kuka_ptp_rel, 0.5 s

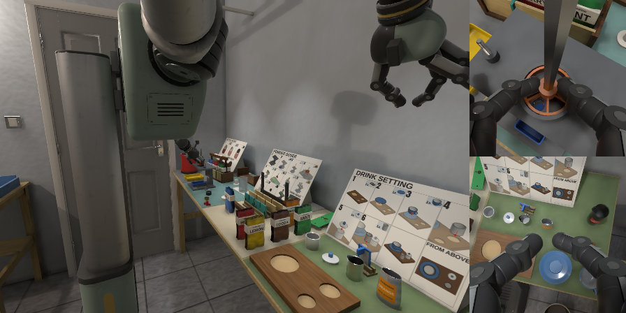R joints 71 115 -46 137 -62 15 -158, 411 -423 1321, 62 16 -77, 25 -97 0, 8, tips 0 -14 145, 23 101 130, 0 12 146, -23 102 129. L joints 8 95 -70 81 13 -9 -157, 404 788 972, 63 38 -68, 47 -88 -6, 12, tips 0 16 145, 23 -80 144, 0 -13 145, -23 -80 144. Torso joints 905. Base. Camera -53 -656 1296, 44 88 -19, 90 -45 -1

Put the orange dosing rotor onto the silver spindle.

R: GRIP(8.3)
L: GRIP(18.9)
L: SET_thumb({thumb_x 0.0, thumb_y 7.2, thumb_z 1.2})
L: SET_index({index_x 0.0, index_y -1.0, index_z 0.1})
L: SET_middle({middle_x 0.0, middle_y -8.7, middle_z 2.3})
